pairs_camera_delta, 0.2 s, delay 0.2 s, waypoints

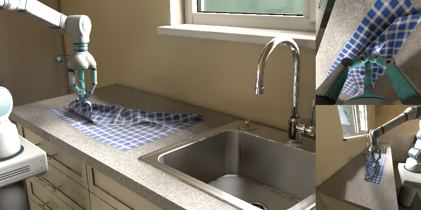R -308 -44 1716, 2 97 24, 69 -19 70, 1, tips 0 -10 180, 9 5 179, -9 5 180. Camera 538, -5 -96 -29

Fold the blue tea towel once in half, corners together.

position x=+60 y=-38 z=+60 rotation rx=-1.1 ry=-6.8 rz=-1.5 grip=+29 thumb thumb_x=+0 thumb_y=+29 thumb_z=-19 index index_x=-32 index_y=-19 index_z=-28 middle middle_x=+34 middle_y=-19 middle_z=-29
